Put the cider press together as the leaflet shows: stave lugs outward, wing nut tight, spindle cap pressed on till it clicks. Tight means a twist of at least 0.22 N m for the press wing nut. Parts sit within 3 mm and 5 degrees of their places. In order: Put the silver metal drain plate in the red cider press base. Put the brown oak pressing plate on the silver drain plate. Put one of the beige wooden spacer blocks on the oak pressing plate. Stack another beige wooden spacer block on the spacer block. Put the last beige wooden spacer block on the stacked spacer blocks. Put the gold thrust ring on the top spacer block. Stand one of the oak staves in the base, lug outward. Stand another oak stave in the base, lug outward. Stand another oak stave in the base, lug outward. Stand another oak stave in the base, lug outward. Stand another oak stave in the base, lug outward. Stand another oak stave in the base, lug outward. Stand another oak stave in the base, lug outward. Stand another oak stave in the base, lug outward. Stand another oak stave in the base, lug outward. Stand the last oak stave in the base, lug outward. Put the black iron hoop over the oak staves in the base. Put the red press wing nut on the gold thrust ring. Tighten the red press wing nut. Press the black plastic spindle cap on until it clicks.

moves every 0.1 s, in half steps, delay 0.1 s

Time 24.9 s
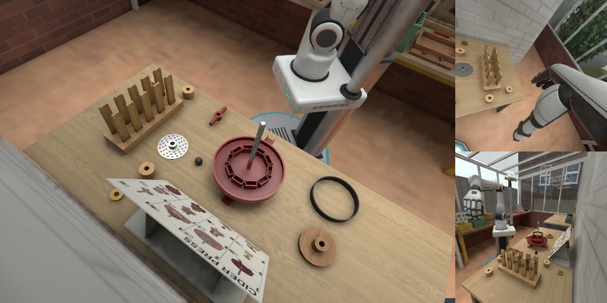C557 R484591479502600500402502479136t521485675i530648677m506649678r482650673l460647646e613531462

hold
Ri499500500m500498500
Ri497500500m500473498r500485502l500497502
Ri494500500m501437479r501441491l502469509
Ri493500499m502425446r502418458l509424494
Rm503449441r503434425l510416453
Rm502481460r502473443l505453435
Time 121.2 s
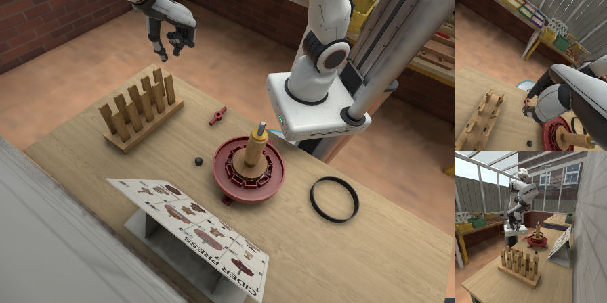C557 R464613409491600496569509572010t521543676i522589678m509562606r486557594l470556584e548533413

R488506521500532500500
R484510523499538497500
R482512522499538497500
R482512522501538498500
R484512523500538500500
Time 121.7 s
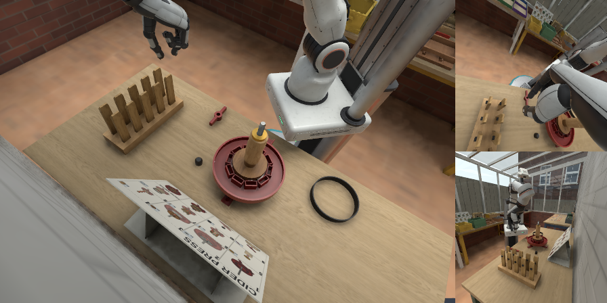C557 R460615414492600499586508551010t521543676i522589678m509562606r486557594l470556584e539537415

R484512523498538499500
R485514521498536499500
R483516520498536499500
R483516520498536499500
R482516522498538499500
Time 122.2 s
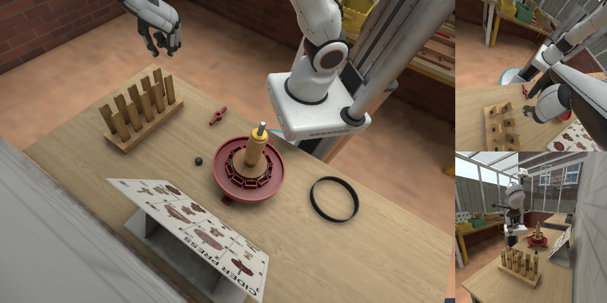C557 R454619420494600501599506514010t521543676i522589678m509562606r486557594l470556584e528546420

R482518522498538499500
R484520523500536500500
R485520521498536499500
R482522522498538499500
R482526522497538501500
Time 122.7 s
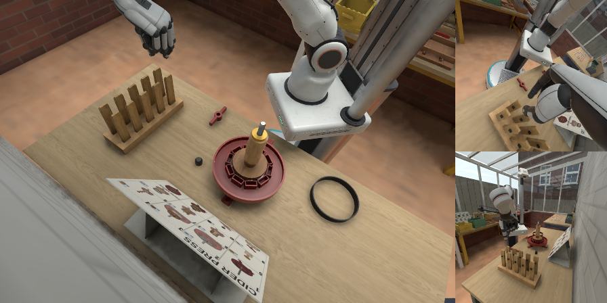C557 R450624426497600503598504482010t521543676i522589678m509562606r486557594l470556584e522552425

R482532522497536501500
R482534522497536501500
R482540522499534502500
R484542519499530502500
R491540511499518502500
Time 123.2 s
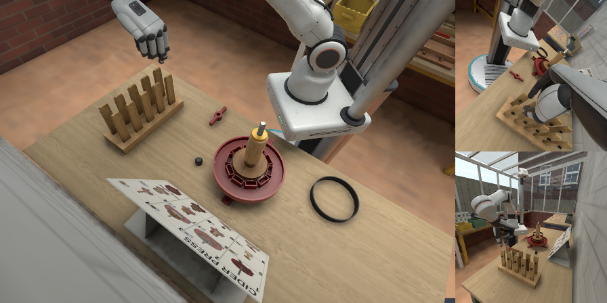C557 R444634433500600503586502449010t521543676i522589678m509562606r486557594l470556584e516559433

R498534503498508503500
R502518501
R502504501
hold
R503498499
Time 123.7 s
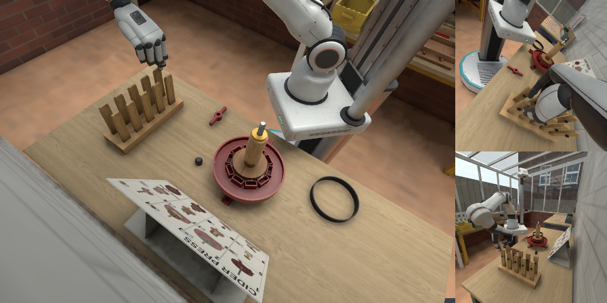C557 R443641434499600502581502441010t521543676i522589678m509562606r486557594l470556584e515561435

R503500499
R504512498
R502524497500498500500
R502528497
R504526498t500502500i500498500
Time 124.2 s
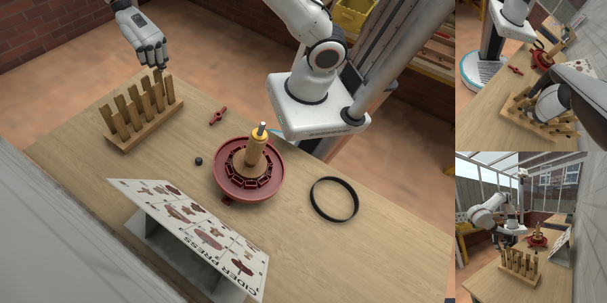C557 R443644434499600502581502442010t521543676i522589678m509562606r486557594l470556584e515561435

R503518499t500505500i500496500
R503510499i500496500
R502504501t500504500i500495500
Rt500504500i500496500
Rt500504500i500495500
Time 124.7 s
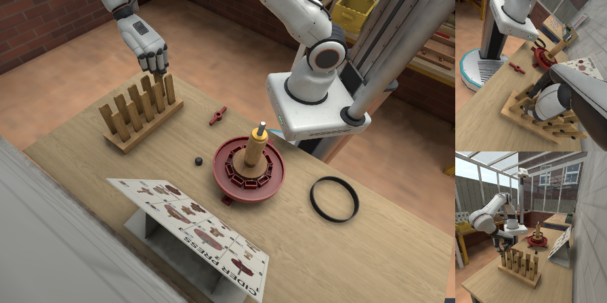C557 R443649434499600502582502442003t521548676i522584678m509562606r486557594l470556584e514563435

R503498499t500504500i500495500
Rt500502499i500497499
Rt501507497i501493497m500500497r500500497l500500498
Rt501513495i502488495m500499495r500500496l501500496
Rt501514495i502487495r500500496
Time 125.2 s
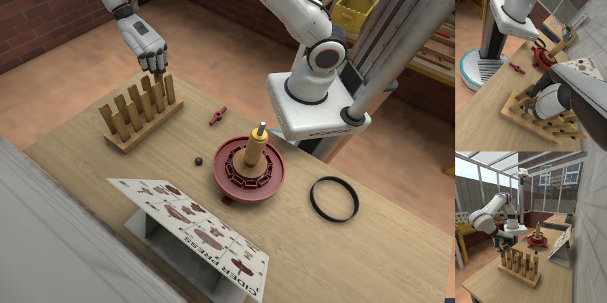C557 R443649434499600502582502442000t521551676i523580678m509562605r486557593l470556584e514562435

R502494501t501513496m500500495r500500496l501501496
R502474501m500500495r500500496l501501496
R503450499t502513496m500500496r500501496
R506430497503494502500m500500496r500501496l500501497
R511418493507488504500m500500496r499501496l500501497
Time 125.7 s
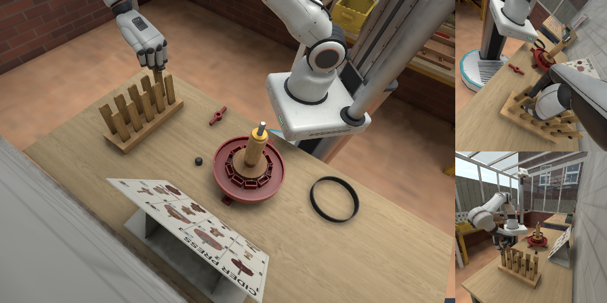C557 R443644434499600501582502442000t521552676i523580677m509562597r486557586l471557577e515561435

R517404487510480506500m500500496r499501496l500501497
R523398481512472507500m500500496l500501497
R528400472511468509500
R531406467509466508500m500501497r500502498l500501499
R533416464508464507500
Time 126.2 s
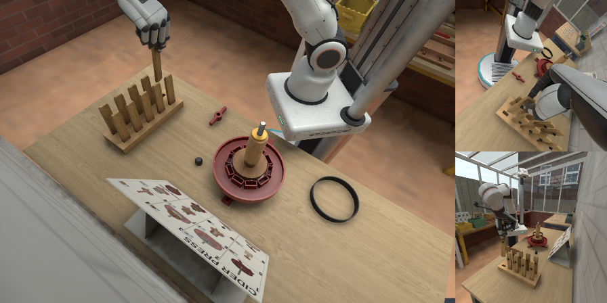C557 R448618429490599508591513461000t521552676i523580677m510562591r486558581l469559573e526548428

R537426457506464506500
R543436451504464505500m500501499r499502499
R544446449502464504500
R544454445501462503500
R543460442500462500500
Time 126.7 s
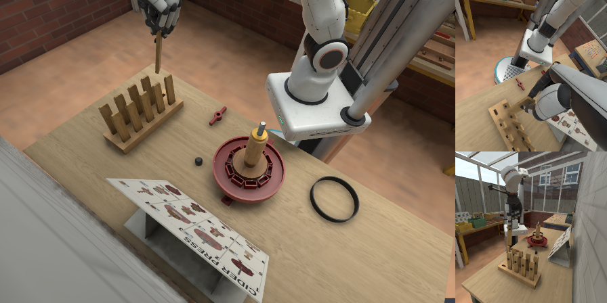C557 R457599417479598507598521494000t521552676i523580677m510564589r485561579l469559572e540536420

R545466438499462497500
R549472436499464497500
R552478435499464497500
R553482433499462497500
R553486433500462496500
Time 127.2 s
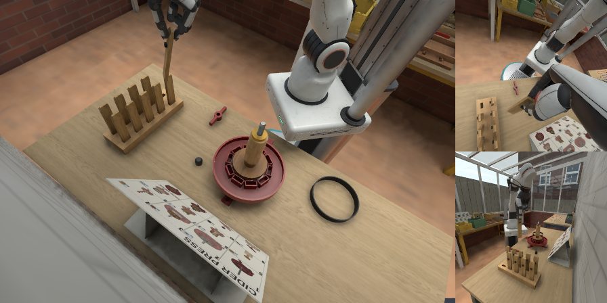C557 R471590398478597498592522531000t521552676i523580677m510564589r485561579l469559572e555529414

R550488434500464496500
R550492434500464496500
R552494435500462496500
R552498438500462496500
R553500436500464496500
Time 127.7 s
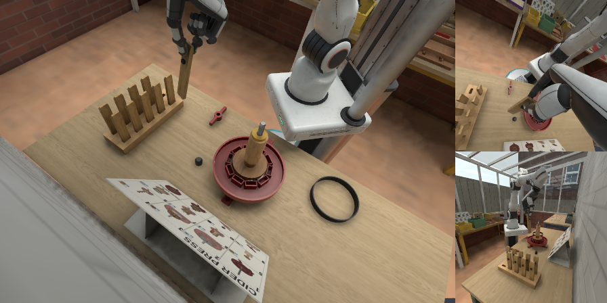C557 R485588379482598492576519562000t521552676i523580677m510564589r485561579l469559572e564527411

R552502438502464497500
R550502439502464497500
R550504441500464496500
R553506441500464496500
R552510442502462497500
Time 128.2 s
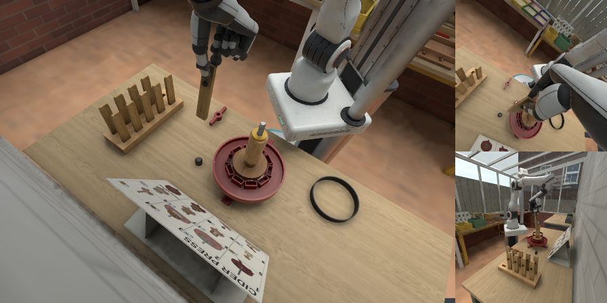C557 R498589363488599489554516583000t521552676i523580677m510564589r485561579l469559572e569526408

R550512446504464498500
R550514446504464498500
R551518449502462497500
R550520453501464498500
R553522457501464498500
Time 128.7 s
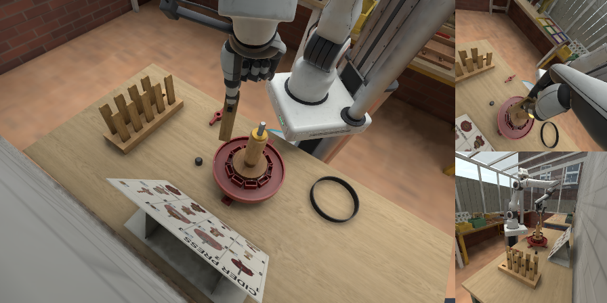C557 R512593347494599490522511597000t521552676i523580677m510564589r485561579l469559572e573526404

R553524461503462499500
R551526465503462499500
R550528469503464499500
R550532474504464500500
R547536479504464500500
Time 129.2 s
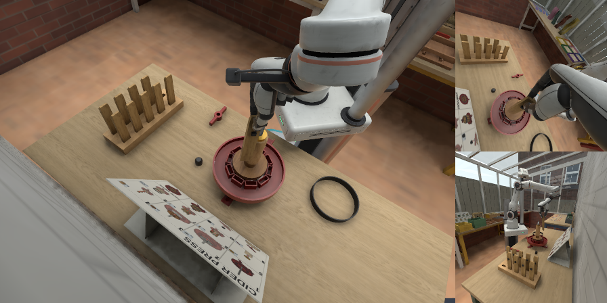C557 R527601336498600492487507599000t521552676i523580677m510564589r485561579l469559572e578526403

R547540483505462499500
R546548492504462500500
R547556499504464500500
R541564505504468500500
R532564509504474500500
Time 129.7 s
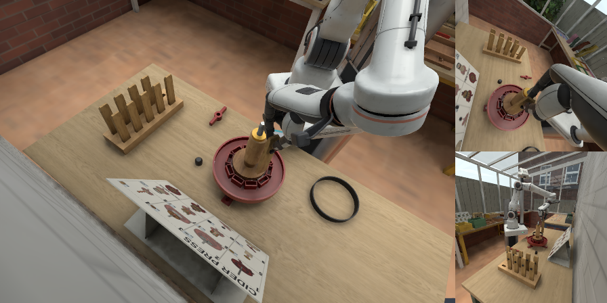C557 R541616333499600499451500587000t521552676i523580677m510564589r485561579l469559572e583525403

R518554508502484501500
R507536504
R502516501
R499504502
hold
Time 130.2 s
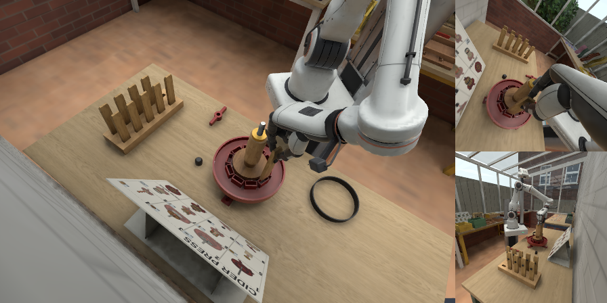C557 R545627334498600501443499582000t521552676i523580677m510564589r485561579l469559572e584525402

hold
hold
hold
R499498502
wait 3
R499504502500498500500
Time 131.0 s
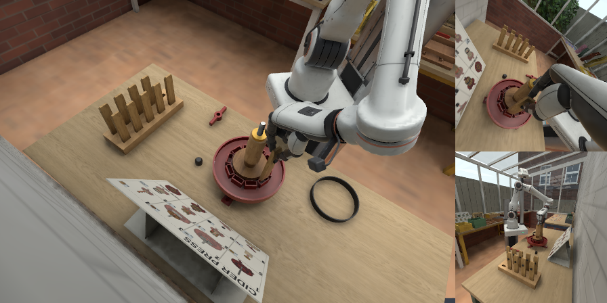C557 R544627334498600500443499582000t521552676i523580677m510564589r485561579l469559572e584525402

R499508502
R501510503
R501508503498500499500
R499508502
R499508502
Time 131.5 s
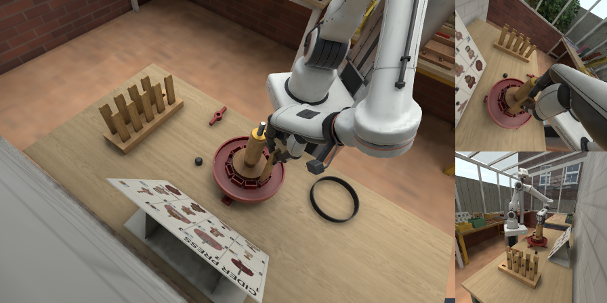C557 R544629334499600500442500582000t521552676i523580677m510564589r485561579l469559572e584525401

R499510502
R501510503
R502510501
R502510501
R500510500
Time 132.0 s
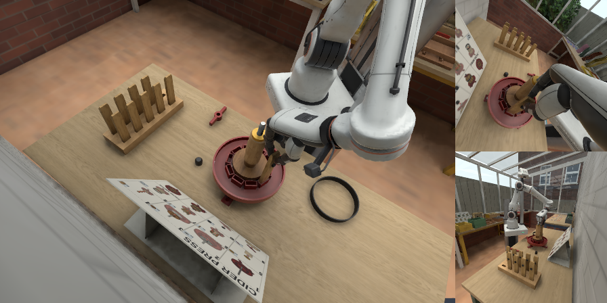C557 R545632334499600500442500582000t521552676i523580677m510564589r485561579l469559572e583526400

R500508500
R502508501500500500500t503513496i502488496
R501510503502500501500t502510497i501491497
R501510503t501503499i501497499
R499508502t500499500i500501500
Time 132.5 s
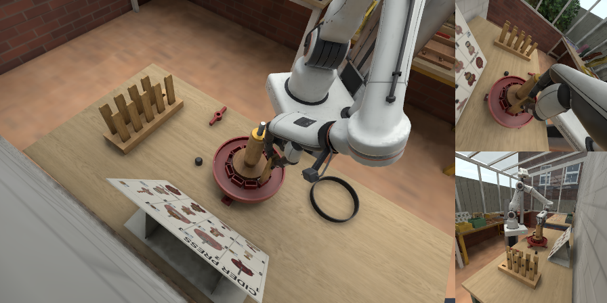C557 R545635333498600501442498582000t522552676i523580678m510564589r485561579l469559572e583526398

R499504502t500499500i500501500
Rt500498500i500502500
hold
hold
Ri499502500m500500503r500499502l500499502
R501494503t500499500i499502500m500495506r501495505l501496504
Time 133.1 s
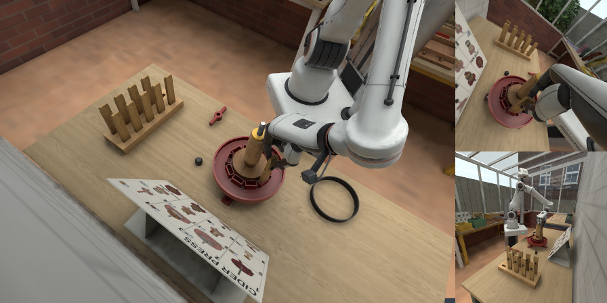C557 R545636333498600501442499582003t521549676i523583678m510564589r485561579l469559572e583527398

R500472500i499502500m499499507r500497508l500499506
R500446496500504500500t500496500i499504500m499498507r500499505l501499504
R489430487503516502500t500495500i499505500m499501510r500500503l500501505
R474428478507526504500t500496501r500500503l501500502
R461442480508534502500l500500502
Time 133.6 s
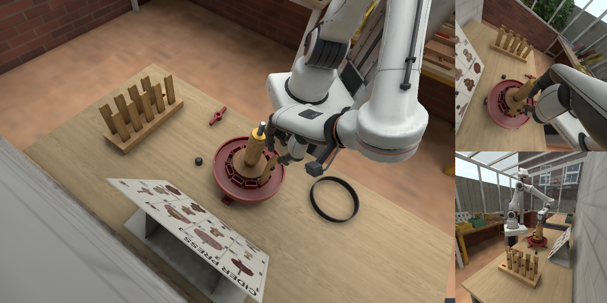C557 R543624331497600502448497586009t521544676i522589678m509561602r486557588l469557580e583526399

R452458491506538501500m500501502r500500503l500500502
R445470503504538500500r500500503
R445478512503538499500r500500503l501500502
R446486522503538499500r500500503l501499501
R447490527502538501500l501499501
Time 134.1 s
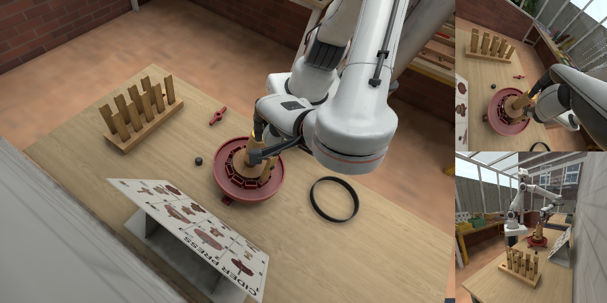C557 R529614330499600507480493598011t521543677i522590678m509562605r486557593l469557583e576531389

R446492533502538501500l501499501
R446494538500538500500
R449498540500538500500
R450498543500538500500
R449500544500538500500
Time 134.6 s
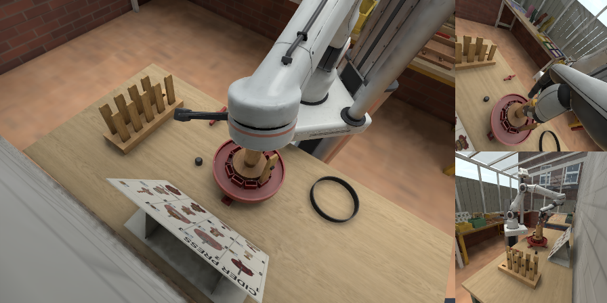C557 R515613339502600507516493598011t521543677i522590678m509562605r486557594l470556584e566533388

R450502547500536500500
R449502549499536502500
R451504548499536502500
R453504549499538502500
R454502552497538501500
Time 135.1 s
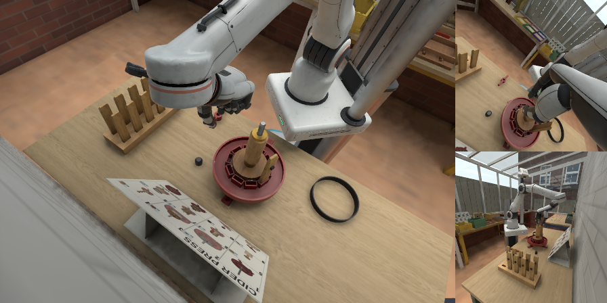C557 R499614352504600505553494585011t521543677i522590678m509562605r486557594l470556584e554536391

R453504553497536501500
R451504552499536502500
R452506551499536502500
R450506554499538502500
R451508557498538503500
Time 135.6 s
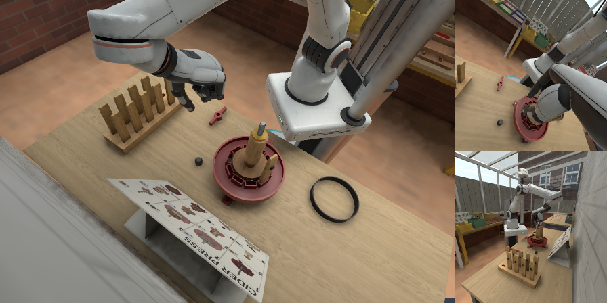C557 R484616366505600502579495561011t521543677i522590678m509562605r486557594l470556584e544539397

R454508554500536504500
R453510556500536504500
R453508553498536503500
R453508556498536503500
R453508556498536503500
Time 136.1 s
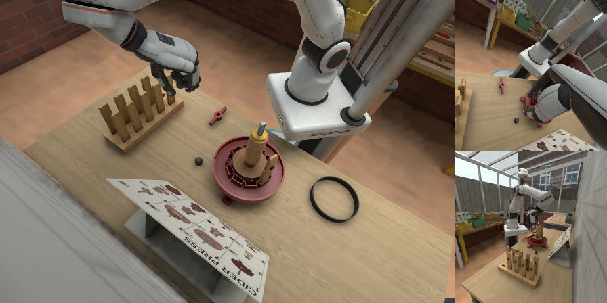C557 R472618379503600500594497533011t521543677i522590678m509562605r486557594l470556584e536542402

R453512556501536503500
R451514557501538503500
R451514557500538504500
R450514559500538504500
R451516557500536504500
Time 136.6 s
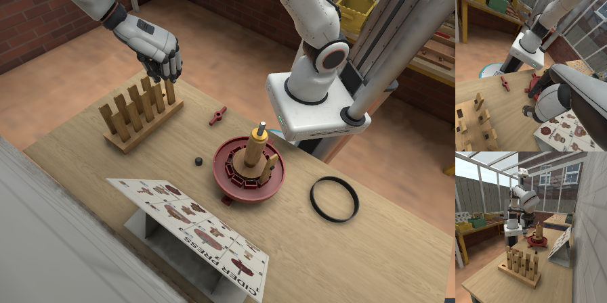C557 R458622395502600500600498498011t521543677i522590678m509562605r486557594l470556584e526549411

R450518559500536504500
R451518557500536504500
R451522557502536504500
R449528556502538504500
R450534554501536505500
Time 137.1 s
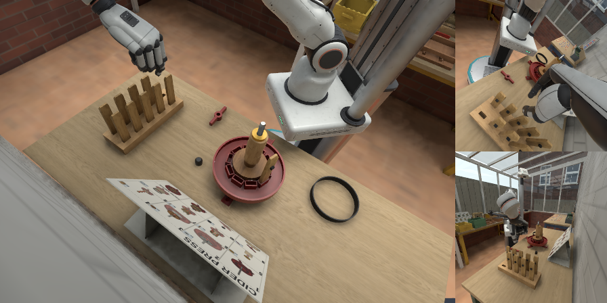C557 R443629412501600501592500460011t521543677i522590678m509562605r486557594l470556584e514562423

R454540552500532504500
R460544544501528503500
R476542525501516503500
R491532508500506504500
R498516499
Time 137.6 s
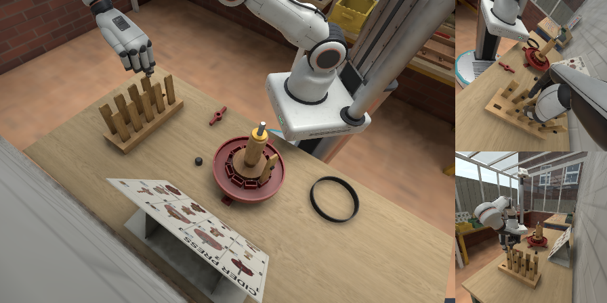C557 R435640422501600502581500442011t521543677i522590678m509562605r486557594l470556584e508572430

R500504500
R502498501501498503500
R503498499
R501500498
R503512499
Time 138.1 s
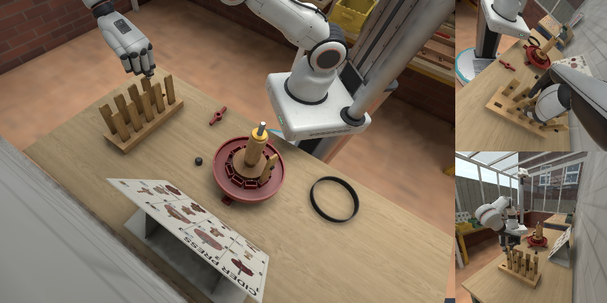C557 R434641422499600502581502442011t521543677i522590678m509562605r486557594l470556584e509571430

R503522499
R503526499
R503524499t500504500i500498500
R503518499t500506500i500496500
R502510501t500506500i500496500
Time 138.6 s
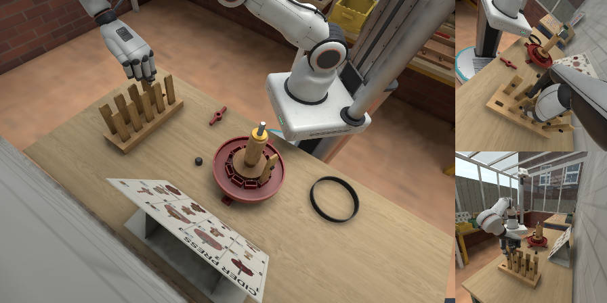C557 R435648421500600502581501442007t521547677i522588678m509562605r486557594l470556584e508572430

R502504501t500505500i500495500
Rt500505500i501495500
Rt500505500i501495500
Rt500505500i501495500
Rt500504499i500496499r500500499
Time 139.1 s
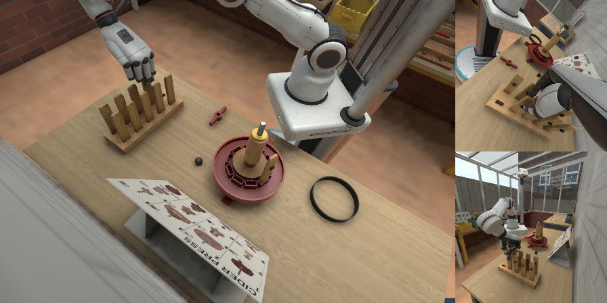C557 R434649421499600502581502442000t521552677i523583679m509562605r486557594l470556584e508572430

Rt501509496i501491496m500500496r500500496l500500497
Rt501515494i502486494l501500496
Rm500500495r500500496
Ri502487496m500500496r500500496l501501496
Rm500500496r500500496
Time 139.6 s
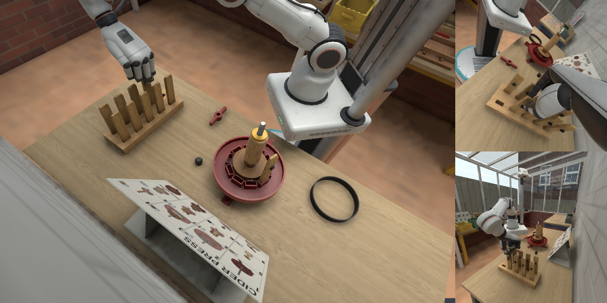C557 R434649421499600502581502442000t521554676i523581677m509563600r486557589l470556580e508572430

R504498500m500500496r500501496l500501497
R505498499t502514495m500500496r500501496l500501497
Rm500500496r500501496l500501497
Rm500500496r499501496l500501497
Rm500500496l500501497
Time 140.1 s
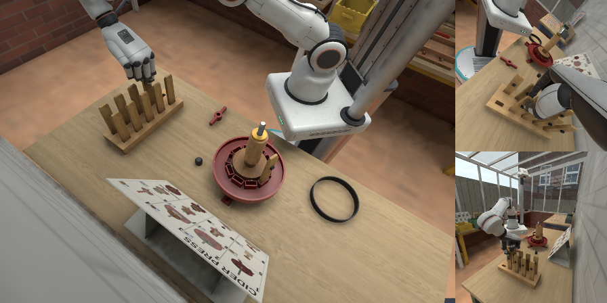C557 R435649421499600502581502442000t521554676i523581678m509563594r486558583l470558575e508572430

Rm500501496r499502498l500501498
R502484501
R502462501
R505440496502498501500m500500499r500502499
R509426492505492503500
